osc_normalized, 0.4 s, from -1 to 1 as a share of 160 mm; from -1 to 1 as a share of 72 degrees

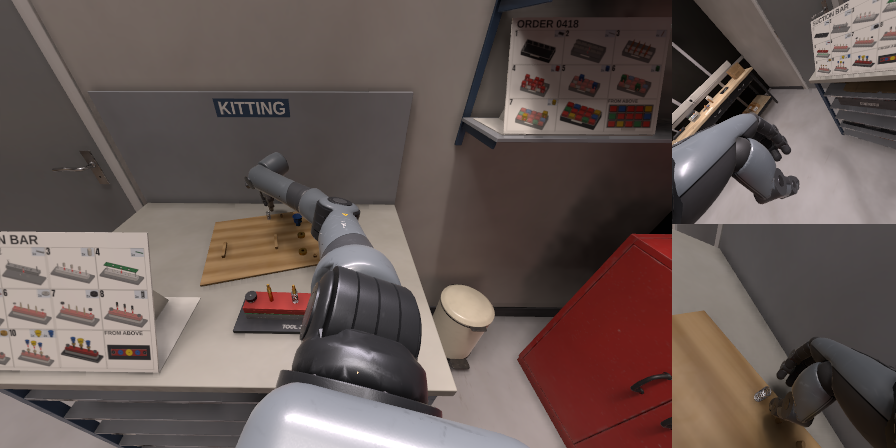R 495 -806 919, 0 0 -100, 67 -74 1, 28, tips 17 25 123, 26 69 125, 6 69 125, -13 40 66. L 450 300 1128, 0 0 -100, -96 29 0, 32, tips 17 -22 124, 26 -71 124, 6 -71 124, -13 -40 67. Base. Head -77 36. Camera 69 -85 1416, 18 -78 -59, -98 -22 0

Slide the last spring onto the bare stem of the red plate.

[0.051, 0.067, -0.066, 0.000, 0.000, 0.000, 0.42, 0.000, 0.000, 0.000, 0.000, 0.000, 0.000, 0.000, 0.000, 0.000, 0.000, 0.000, 0.000, 0.000, 0.000, 0.000, 0.000, 0.000, 0.000, 0.33, 0.000, 0.000, 0.000, 0.000, 0.000, 0.000, 0.000, 0.000, 0.000, 0.000, 0.000, 0.000, 0.000, 0.000, 0.000, 0.000, 0.000]
